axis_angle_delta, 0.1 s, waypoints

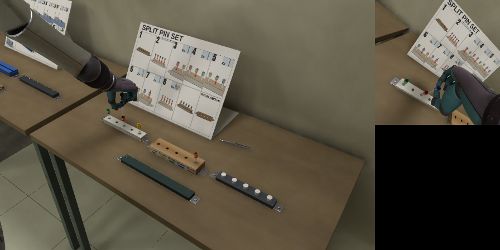R 591 400 99, 5 2 -100, 96 26 6, 1, tips 18 34 106, 19 57 108, 6 44 65, -10 41 59, -21 41 53. Base. Camera 181 -442 725, 50 62 -61, 78 -63 0

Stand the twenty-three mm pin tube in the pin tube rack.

position: 1.9 -9.0 0.2; rotation: 0.49 0.86 -0.17 0.1; gripper: 0.0; thumb: 0.0 0.4 -0.2; index: 0.1 -0.5 -0.2; middle: 0.0 0.1 -0.1; ring: 0.0 -0.1 0.0; little: 0.0 0.0 0.0
base: 0.0 0.0 0.0
